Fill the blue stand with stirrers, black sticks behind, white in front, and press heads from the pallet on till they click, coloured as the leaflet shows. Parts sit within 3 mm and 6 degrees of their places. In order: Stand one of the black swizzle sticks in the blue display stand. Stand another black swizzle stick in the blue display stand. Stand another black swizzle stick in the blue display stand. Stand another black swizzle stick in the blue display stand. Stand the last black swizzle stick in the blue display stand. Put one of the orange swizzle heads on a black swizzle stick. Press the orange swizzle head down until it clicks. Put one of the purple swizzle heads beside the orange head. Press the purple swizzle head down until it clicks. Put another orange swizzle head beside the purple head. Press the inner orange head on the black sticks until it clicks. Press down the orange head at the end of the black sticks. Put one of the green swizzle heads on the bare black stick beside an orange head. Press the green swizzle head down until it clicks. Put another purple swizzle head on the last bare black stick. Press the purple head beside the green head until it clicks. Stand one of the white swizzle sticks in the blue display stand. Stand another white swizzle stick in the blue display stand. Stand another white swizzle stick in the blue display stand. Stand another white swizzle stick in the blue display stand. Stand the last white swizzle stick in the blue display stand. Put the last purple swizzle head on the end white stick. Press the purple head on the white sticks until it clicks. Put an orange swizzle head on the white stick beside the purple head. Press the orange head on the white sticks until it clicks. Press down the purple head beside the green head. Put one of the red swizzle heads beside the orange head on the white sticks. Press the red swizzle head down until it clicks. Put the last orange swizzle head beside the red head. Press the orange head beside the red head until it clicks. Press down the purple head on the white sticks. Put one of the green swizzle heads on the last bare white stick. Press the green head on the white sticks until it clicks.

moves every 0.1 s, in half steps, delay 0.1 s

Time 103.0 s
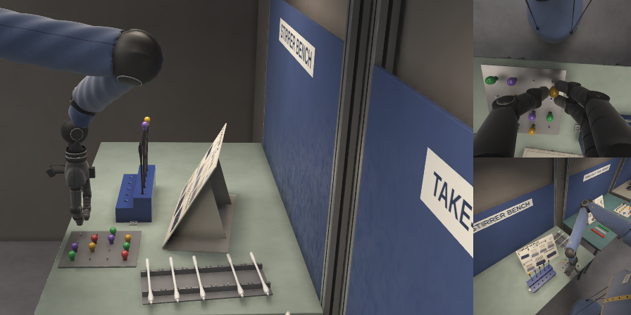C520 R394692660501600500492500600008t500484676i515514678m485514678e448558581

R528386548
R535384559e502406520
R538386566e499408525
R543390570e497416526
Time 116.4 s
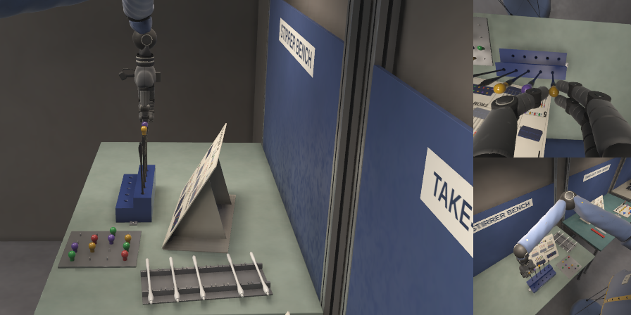C520 R431645746500600500492500600013t500481677i515517678m485517678e438519645

R495482501t500499500i500502500m500501500
R496466500i500501500
R494452494t500497500i500503500m500503500
R489440471500504500500
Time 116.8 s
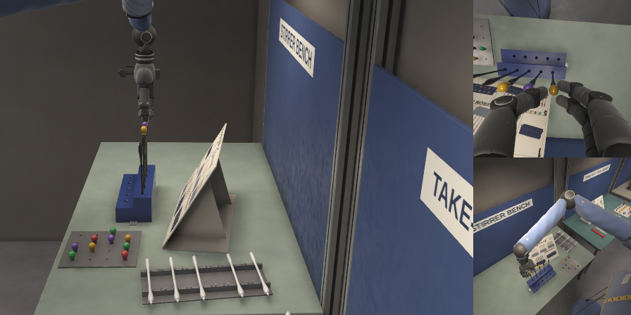C520 R430641745500600500492500600016t500480677i515519678m485518678e438516644

R481438441500506500500e507460439
R472454408500512500500e515470414
R466480386499518502500e521490399
R466508374499520502500e523512396
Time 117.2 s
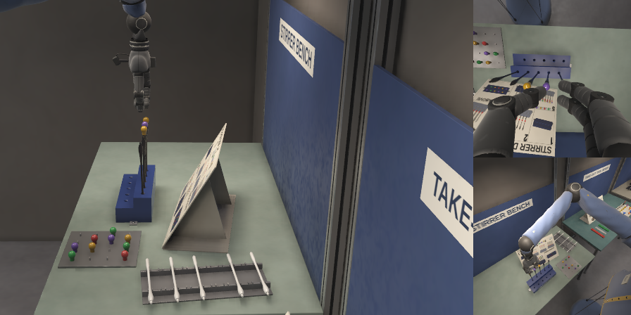C520 R426630731501600501498499600021t500478677i515521678m485521678e441509626

R467530377497520501500e522524402
R469550381497520501500e520536405
R472562387499518502500e517544410
R477572395499518502500
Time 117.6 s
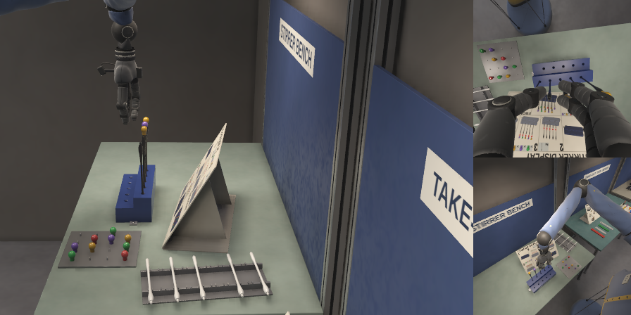C520 R420638705501600501513499599021t500478677i515521678m485521678e445515606

R480580399499518502500
R485588402497516501500
R488592408498516499500e508566426
R490598416500516500500e504568429
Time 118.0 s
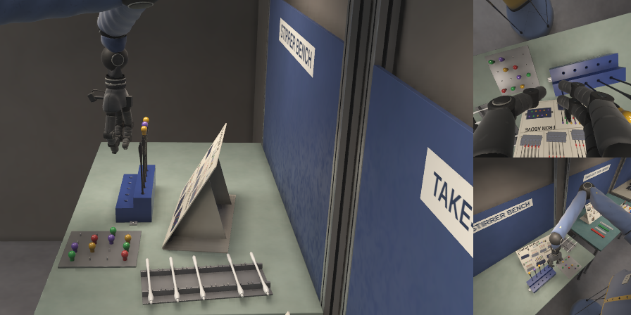C520 R417656684500600500525500597021t500478677i515521678m485521678e447528589

R495602421500518500500e501574429
R496608426500518500500e498584439
R498610435500516500500e496582442
R499606449500512500500
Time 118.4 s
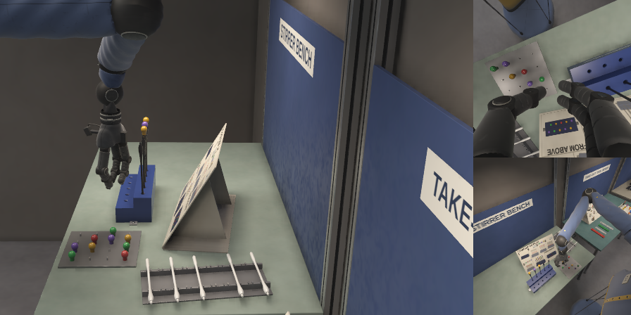C520 R416678667500600500537500593021t500478677i515521678m485521678e447544577

R500596463501510498500
R499576478e496552484
R497556489e496538495
R497528498
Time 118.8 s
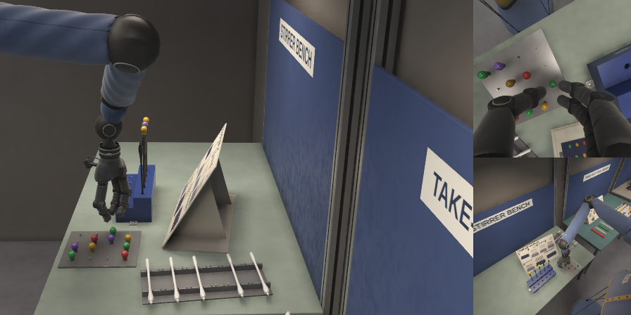C520 R417698660500600500542500591021t500478677i515521678m485521678e447556574

hold
hold
R499496502500502500500
hold
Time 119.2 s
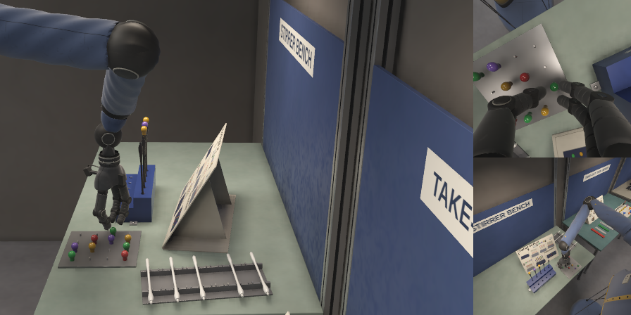C520 R416700660500600500542500591021t500478677i515521678m485521678e446557574

hold
R495512504
R495526504
R496530502
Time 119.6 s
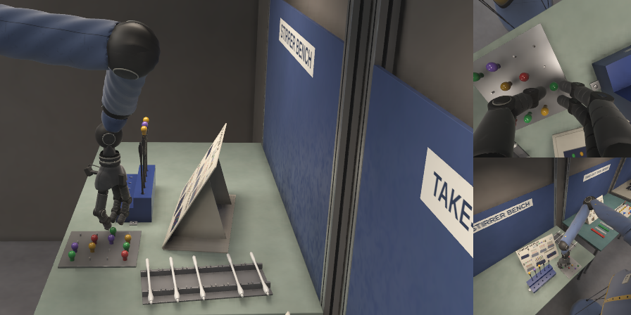C520 R416702660500600500543500590021t500478677i515521678m485521678e446559575

R498520503
R497512501
R497506501t500505500i500495500m500496500
Rm500495500
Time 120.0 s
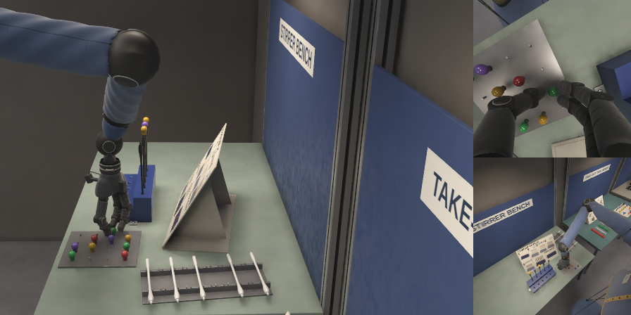C520 R416706660500600500543500590021t500478677i515521678m485521678e446562575

R497498501t500505500i500495500m500495500
Rt500505500i500494500m500495500
Rt500505500i500495500m500495500
Rt500501499i500499499m500499499
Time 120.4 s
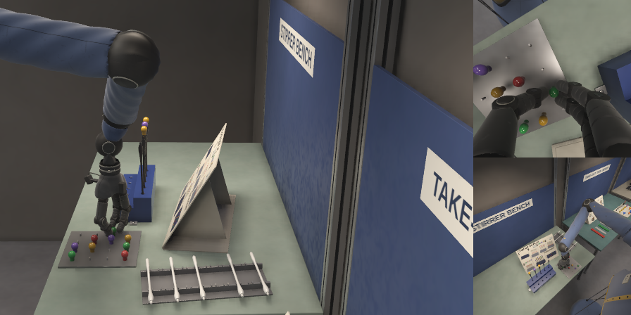C520 R416707660500600500543500590009t500483677i515515679m485515678e446562575

Rt500503498i500498498m500498498
hold
Rt500505498i500497499m500497499
R497494501t500504499
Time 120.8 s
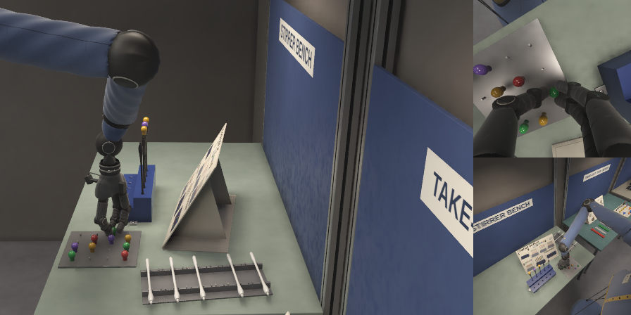C520 R416707660500600500543500590009t500484677i515514678m485515678e446562575

R497488501
R497472501
R498454503e502464497
R500428507498496499500
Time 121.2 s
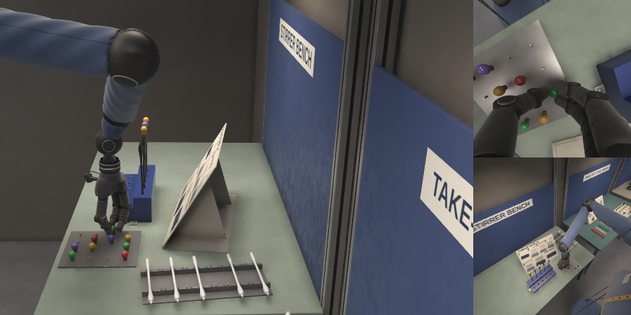C520 R416703660500600500543500590008t500484677i515514678m485515678e446558574

R501406514498494499500
R505386524500490500500
R507376532499484502500e499418506
R511374541499480502500e498406520
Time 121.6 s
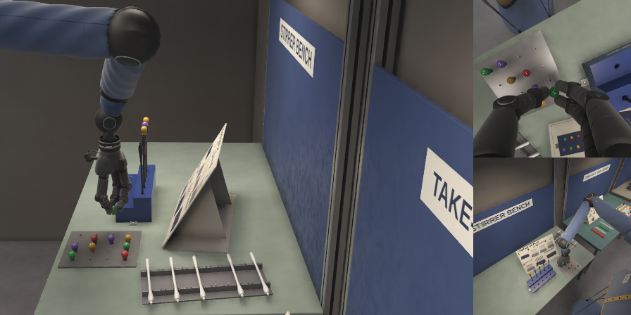C520 R418683664501600501538499593008t500484677i515514678m485515678e447543574

R516376548497478501500
R518380557497476501500
R523386561497474501500e494424535
R527392570500474500500e491426543
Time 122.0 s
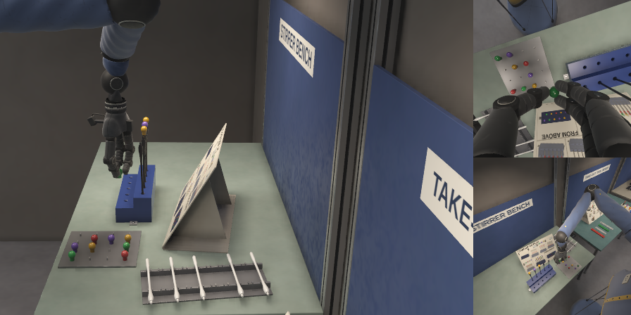C520 R421658674500600500522500598008t500484677i515514678m485515678e446525581

R529398581500474500500e492434551
R533414595499472502500e495448566
R537434604499472502500e496460580
R538466602500476500500
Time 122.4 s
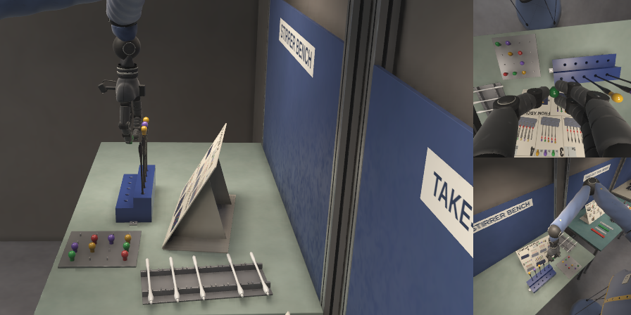C520 R429638691500600500502500600008t500484677i515514678m485515678e444513595

R533492595501484498500
R524514571501492498500
R514522547
R506516522
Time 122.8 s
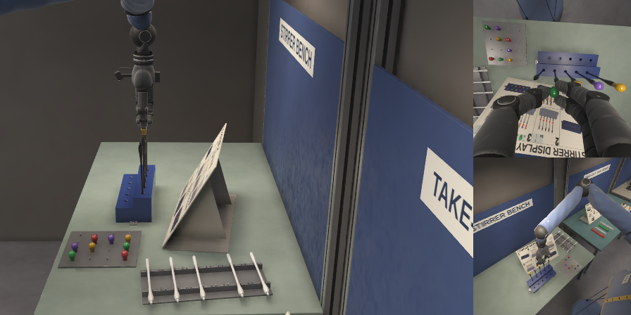C520 R436638709499600499492500600008t500484677i515514678m485515678e445514609

R499504506501500498500
hold
hold
R485506494
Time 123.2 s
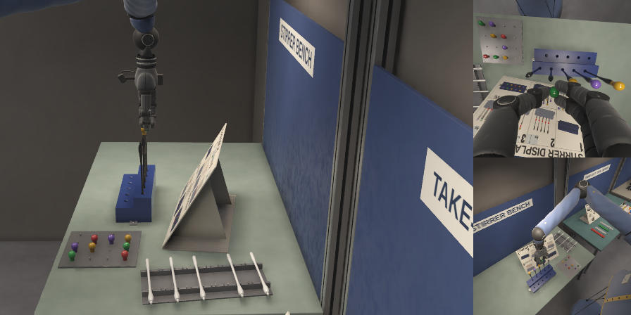C520 R436639710500600500492500600008t500484677i515514678m485515678e445515610

R475512488
R477514487e501508494
R487510495
R496508500
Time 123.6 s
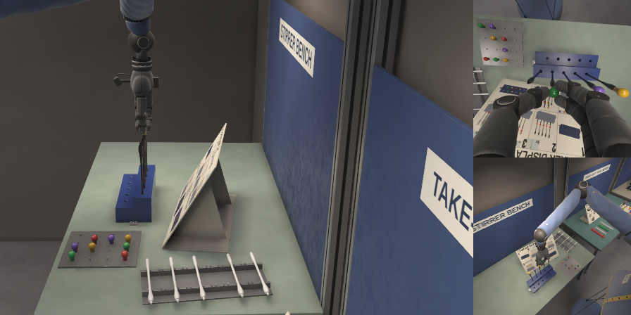C520 R433642708500600500492500600008t500484677i515514678m485515678e445516609

R499508502
R501508503
R501508503
hold
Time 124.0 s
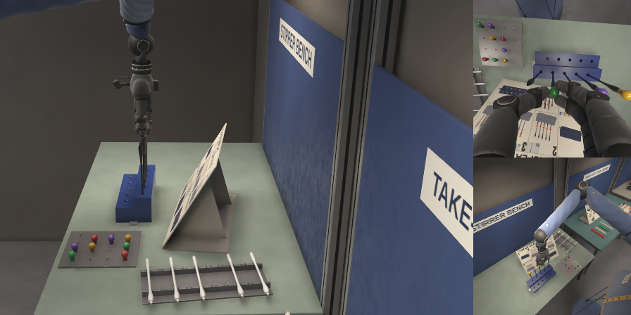C520 R433644708500600500492500600008t500484677i515514678m485515678e445517610

hold
R497498501
R496496502
R497494510
R497494514
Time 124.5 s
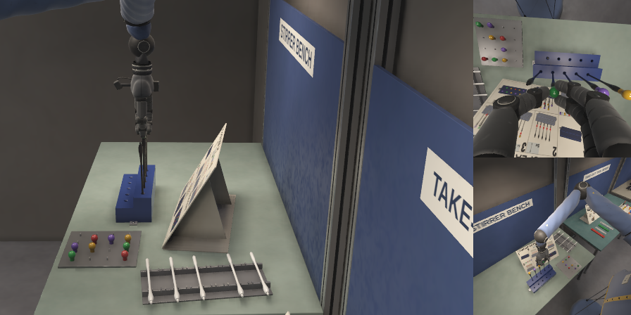C520 R434644708500600500492500600008t500484677i515514678m485515678e445517610

hold
hold
hold
hold
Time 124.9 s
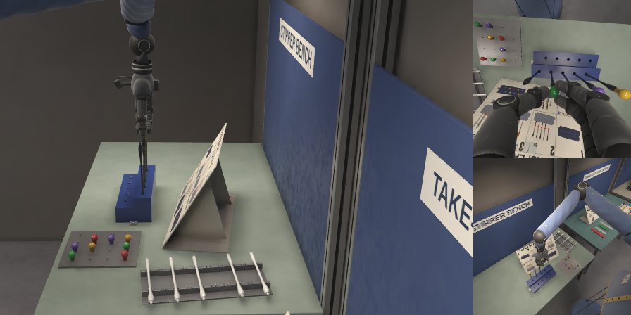C520 R434644710500600500492500600008t500484677i515514678m485515678e445517611

hold
hold
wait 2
R497500501t500507498i500496499m500495499
R496502500t500510496i500494498m500492498
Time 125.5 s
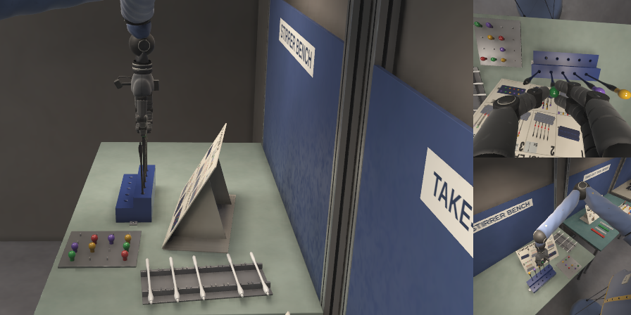C520 R434644710500600500492500600008t500484677i515514678m485515678e445517611

R495502493t500510496i500493498
R495500488t500507497i500495498m500494498
Rt500502499i500499499m500498499
Rt500499500i500502500m500501500
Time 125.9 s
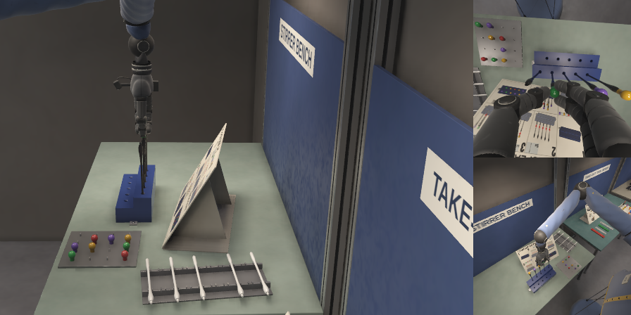C520 R433644708500600500492500600006t500485676i515513678m485515678e445517609

R497500501t500497500i500503500m500503500
Rt500496500i500504500m500504500
hold
Ri500503500
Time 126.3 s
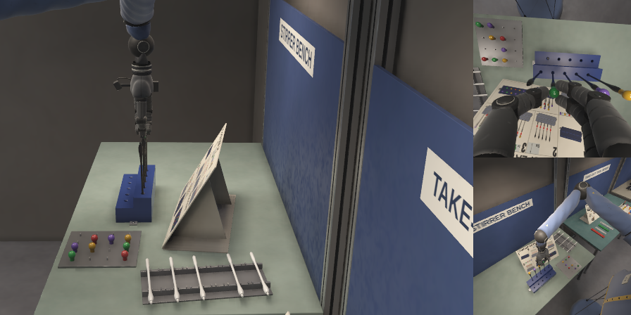C520 R433644708500600500492500600013t500482677i515516678m485518678e445518609

Rt500499500
R495494501m500499500
R496488502m500499500
R497484501
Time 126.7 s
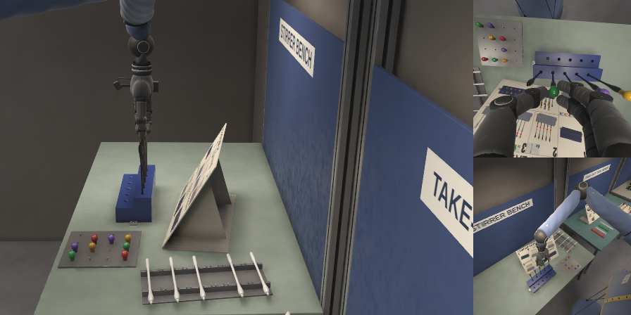C520 R433644708500600500492500600016t500480677i515519678m485519678e445517609

R497488501
hold
hold
Rt500505500i500496501m500495500
hold
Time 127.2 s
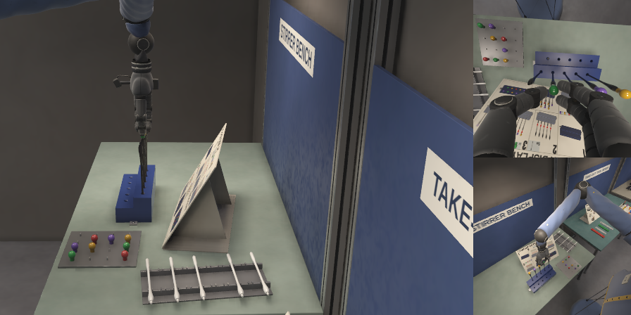C520 R433642708500600500492500600016t500480677i515519678m485518678e445517609

Rt500505500i500495500m500495500
Rt500505500i500494500m500494500
Rt500505500i500494500m500495500
Rt500501500i500499500m500499500
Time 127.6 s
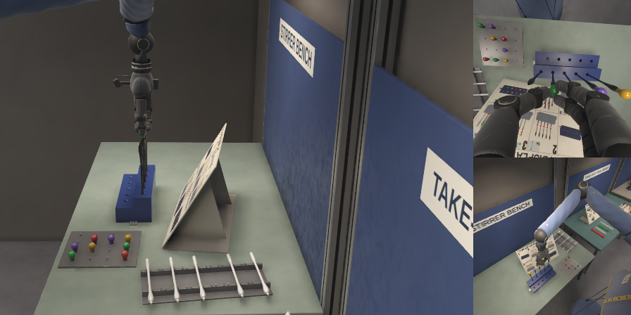C520 R433642708500600500492500600004t500486677i515513679m485512679e445516609

Rt500504498i500497498m500497498
Rt500507496i500494497m500495497
Rt500510495i500492496m500493496
Ri500493497
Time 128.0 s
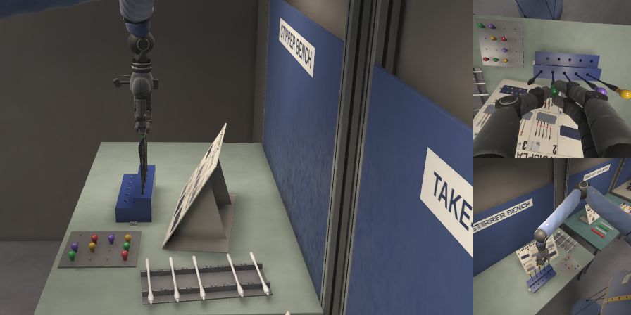C520 R433642708500600500492500600000t500488676i515512678m485510677e445517609

Ri500493497m500494498
R497502501
R497506501
R497512501i500494498
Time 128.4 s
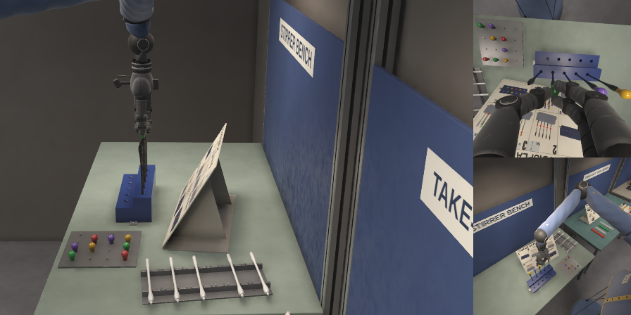C520 R433643708500600500492500600000t500489675i515511677m485509677e445517609

R497516501
R497518501
R497516501
hold
